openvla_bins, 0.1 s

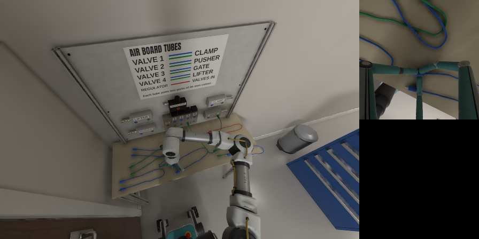R -41 304 862, 0 59 81, 95 -26 19, 11, tips 0 -10 165, 9 1 165, -14 9 168. Base. Head -16 53. Camera 861, 0 -59 -80

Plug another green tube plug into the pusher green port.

128 125 125 128 128 128 25 128 125 128 130 130 128 126 129 128 128 128 128 128 128
